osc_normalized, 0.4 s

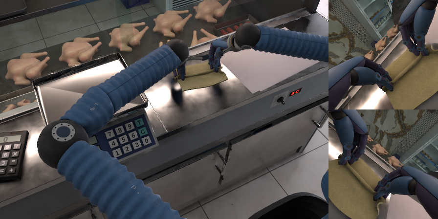R 794 -145 18, 0 14 -99, 100 -1 0, 4, tips 15 27 144, 24 45 144, 6 47 143, -10 45 138. L 817 -6 18, -3 -14 -99, -96 29 -1, 4, tips 15 -27 144, 23 -46 143, 6 -46 143, -10 -45 138. Camera 46 425 898, 57 -26 -78, -44 -90 -2

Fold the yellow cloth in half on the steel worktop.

[-0.003, -0.003, 0.051, 0.000, 0.000, 0.000, 1.00, 0.002, 0.076, -0.006, -0.013, -0.042, -0.023, -0.004, -0.017, -0.010, 0.000, -0.010, 0.000, 0.004, -0.001, 0.057, 0.000, 0.000, 0.000, 1.00, 0.006, -0.078, -0.006, -0.013, 0.037, -0.024, -0.004, 0.011, -0.011, 0.000, 0.010, 0.000]
